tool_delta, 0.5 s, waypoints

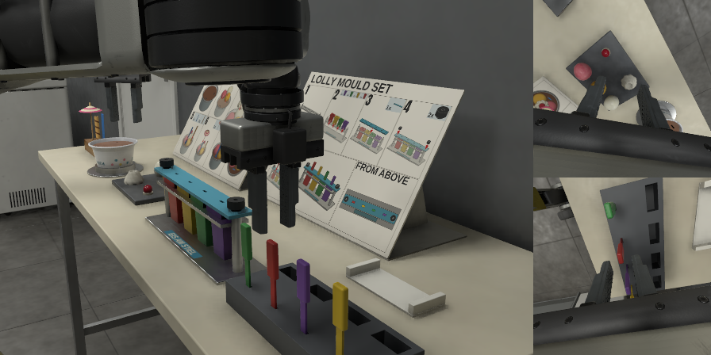R 7 224 606, 1 100 0, 85 -1 53, 28. L -304 192 1161, 1 100 0, -94 1 33, 46. Base. Camera 374, 0 27 96, 100 1 0

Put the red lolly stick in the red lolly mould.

R500498541501500500500 L500500500500500500500 B500500500
